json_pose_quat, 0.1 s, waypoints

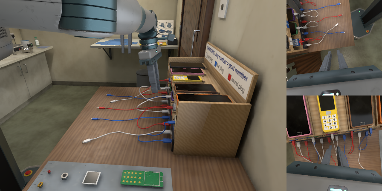R 695 -79 117, 15 -9 -98, -53 -85 0, 22. L 605 229 209, -6 -20 -98, -96 26 0, 24. Camera 524 -717 416, 16 88 -45, 98 -18 0
{"right": {"position": [0.695, -0.079, 0.117], "rotation": [0.023, 0.957, -0.276, 0.085], "gripper": 0.022}, "left": {"position": [0.605, 0.229, 0.209], "rotation": [0.084, 0.604, -0.790, 0.064], "gripper": 0.024}}

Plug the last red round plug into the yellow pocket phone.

{"right": {"position": [0.673, -0.076, 0.117], "rotation": [0.033, 0.921, -0.379, 0.082]}, "left": {"rotation": [0.083, 0.604, -0.790, 0.064]}}
